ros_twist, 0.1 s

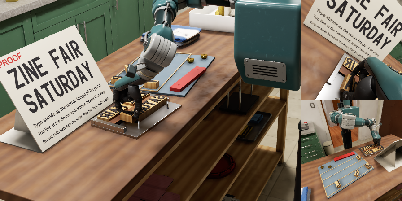R 405 156 47, 0 1 -100, 100 -10 0, 23, tips 15 21 125, 15 73 126, 6 45 63, -10 43 56, -22 42 51. Base. Camera -291 1236 664, 45 -79 -41, -88 -48 -5

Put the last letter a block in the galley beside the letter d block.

twist: {linear: {x: 0.003, y: -0.007, z: -0.030}, angular: {x: 0.00, y: 0.00, z: 0.00}}
gripper: {position: 0.008}
thumb: {thumb_x: 0.000, thumb_y: 0.000, thumb_z: 0.000}
index: {index_x: 0.000, index_y: 0.000, index_z: 0.000}
middle: {middle_x: 0.000, middle_y: 0.000, middle_z: 0.000}
ring: {ring_x: 0.000, ring_y: 0.000, ring_z: 0.000}
little: {little_x: 0.000, little_y: 0.000, little_z: 0.000}
cmd_vel: {linear: {x: 0.000, y: 0.000}, angular: {z: 0.00}}
